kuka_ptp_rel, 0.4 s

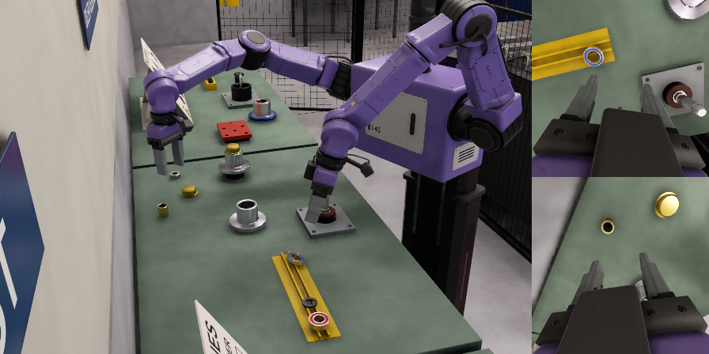R joints 120 35 49 63 92 99 -125, 623 -324 151, 0 0 -100, -94 -35 0, 55. L joints 157 0 27 117 -4 -31 -6, 454 50 114, 21 -19 -96, -74 -68 -2, 64. Torso joints 716. Base. Camera 1215 911 766, -53 -73 -44, -80 60 -4

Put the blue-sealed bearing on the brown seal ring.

L: PTP_REL {A1 -1.54, A2 -4.70, A3 -4.78, A4 0.58, A5 2.09, A6 10.53, A7 5.50}
